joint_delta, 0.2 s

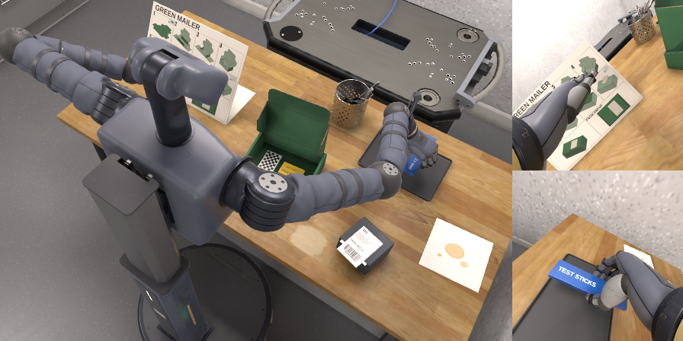R joints 67 33 -80 52 35 -82 123, 686 -418 840, 24 -4 -97, -2 -100 3, 35, tips 15 17 124, 21 66 125, 4 67 126, -12 67 122, -27 67 109. L joints 37 100 -74 134 4 -21 80, 403 343 917, 25 -7 -97, -93 26 -26, 29, tips 55 -104 74, 27 -144 97, 4 -153 102, -18 -145 98, -40 -123 86. Torso joints 709. Base. Camera -338 -490 2063, 45 32 -83, 59 -81 0

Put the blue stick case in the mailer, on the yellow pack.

R489581498656492493488485t500518497i500490497m500494498r499499499l500500500 L501502498502496499503499t500500500i500500500m500500501r500500499l500500500 B500500500
